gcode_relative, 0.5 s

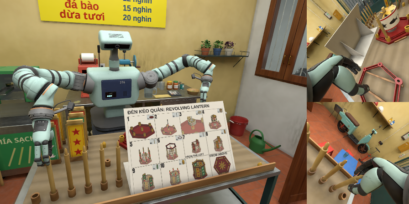R 658 -326 166, 0 0 -100, 99 -14 0, 28, tips 13 19 104, 18 60 105, 3 60 105. L 420 411 186, 0 0 -100, -82 57 0, 40, tips 13 -13 104, 18 -66 105, 4 -66 105. Base. Camera 1193 -221 510, -87 37 -33, 39 92 3

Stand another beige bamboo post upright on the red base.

T1 G91 G1 X0.2 Y0.4 Z-8.0 A0.0 B0.0 C0.0 S23.1
T1 M100 (thumb) 0.0 4.3 0.0
T1 M100 (index) 0.0 -4.5 0.0
T1 M100 (middle) 0.0 -4.9 0.0
T2 G91 G1 X0.0 Y0.0 Z0.0 A0.0 B0.0 C0.0 S40.3
